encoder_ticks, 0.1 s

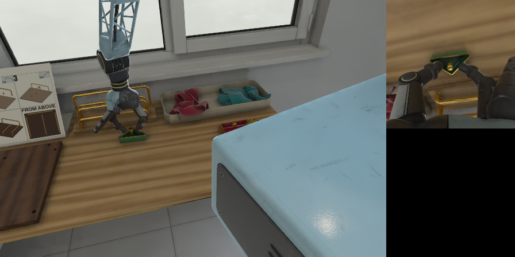R joints -16 80 -5 61 8 40 -52, 865 185 55, 0 0 -100, 50 87 0, 35, tips 0 -30 176, 30 125 157, 0 28 178, -30 123 159. Torso joints 754. Camera 63 298 611, 72 -35 -60, -46 -89 -4
1870,2957,1989,2739,2140,2498,1462,35,0,-30,176,30,125,157,0,28,178,-30,123,159,754

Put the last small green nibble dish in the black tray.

1870,2955,1989,2742,2140,2496,1462,35,0,-29,176,30,125,157,0,28,178,-30,125,157,754
